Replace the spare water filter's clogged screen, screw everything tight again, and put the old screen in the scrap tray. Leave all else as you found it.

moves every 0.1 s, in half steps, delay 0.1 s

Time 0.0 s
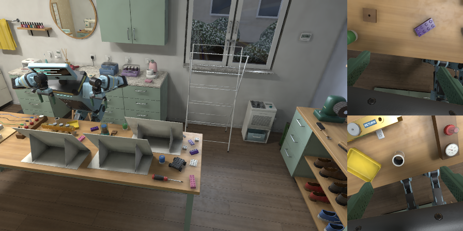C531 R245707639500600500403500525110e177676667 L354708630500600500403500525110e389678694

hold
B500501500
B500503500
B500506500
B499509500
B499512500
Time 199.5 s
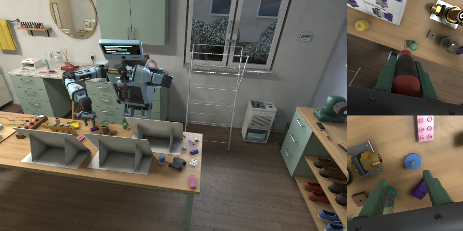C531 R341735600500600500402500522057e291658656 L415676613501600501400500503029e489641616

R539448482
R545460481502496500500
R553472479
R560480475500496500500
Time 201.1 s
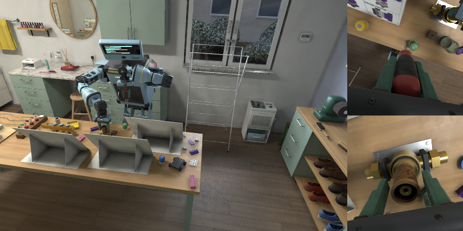C531 R372737587499600500401499515055e321662641 L415676613500600501400500503029e489641616

hold
R500500500500500500503
R500500500500500500496
R500500502500500500496
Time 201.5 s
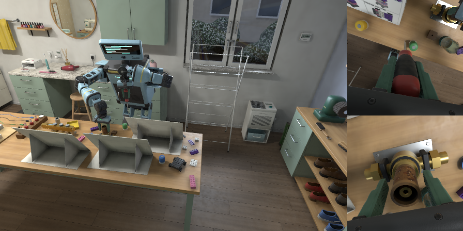C531 R372737587499600500401499515058e321662641 L415676613500600501400500503029e489641616

R498500502500500500496
R498498500500500500496
R500500500
R500500500500500500496
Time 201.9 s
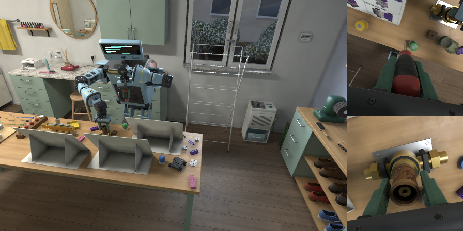C531 R372737588499600500401499515049e321662641 L415676613500600501400500503029e489641616

hold
R500500500500500500496
hold
R500500500500500500496
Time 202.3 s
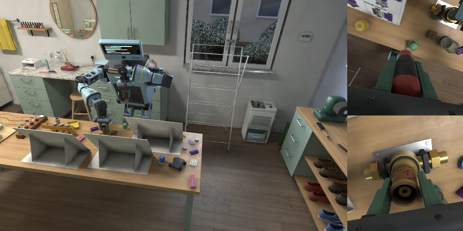C531 R372737588499600500401499515041e321662641 L415676613500600501400500503029e489641616

hold
R500500500500500500496
hold
R500500500500500500496
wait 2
R500496500
R500492500
R500486500
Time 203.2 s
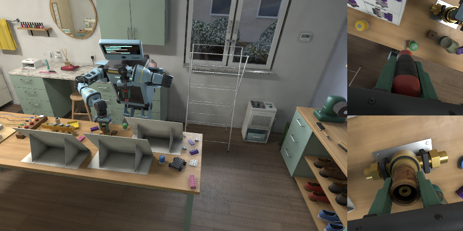C531 R372737588499600500401499515037e321662641 L415676613500600501400500503029e489641616

R500482502
R500478502
R500476500
R500482500
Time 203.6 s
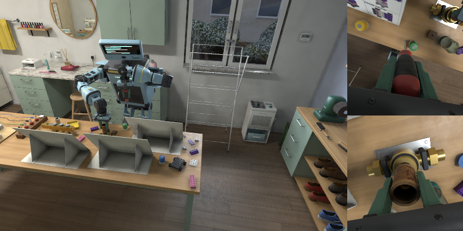C531 R372733588499600500401499515037e320660642 L415676613500600501400500503029e489641616

hold
hold
hold
R500484500
R500464498
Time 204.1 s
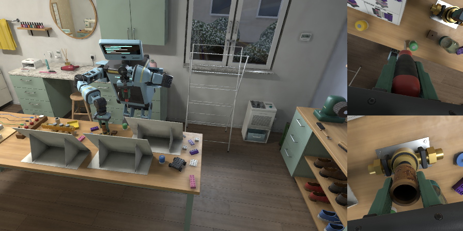C531 R372731588499600500401499515037e320659642 L415676613500600501400500503029e489641616

R500444498
R496438503
R484450513500502500500
R470470523500506498500e462470516
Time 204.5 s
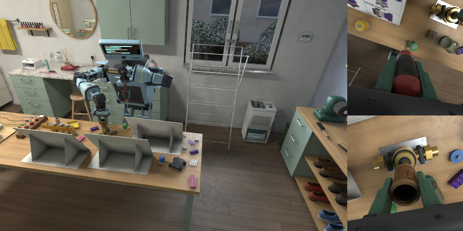C531 R372721588499600500401499515037e319653643 L415676613500600501400500503029e489641616

R454490534500508498500
R446506544500508500500
R440514547500510500500
R442516545500510500500
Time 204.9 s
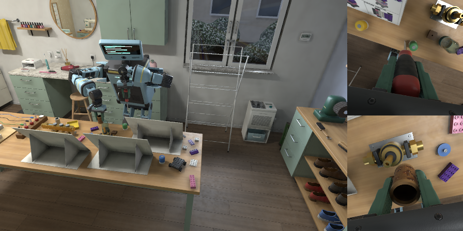C531 R361718596500600499402500521037e304649649 L415676613500600501400500503029e489641616

R444520546500510500500
R448526547502510500500
R449530549502510500500
R449530549500510500500
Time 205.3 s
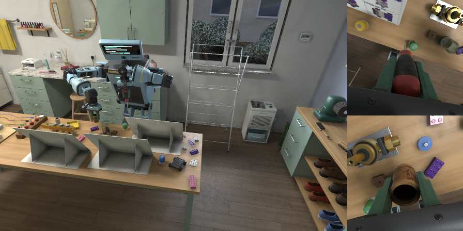C531 R351722605500600499404500527037e295649655 L415676613500600501400500503029e489641616

R449528549500512500500e451504541
R448528547502512500500
R448526547502510500500
R446528548500510500500
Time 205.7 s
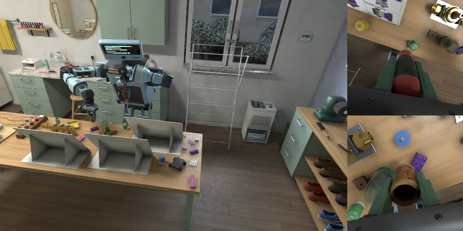C531 R340728615500600500406500535037e284651664 L415676613500600501400500503029e489641616

R446528548500510500500
R447528550500510500500
R451528549500510500500e463508550
R455530548500510502500 Le503492504
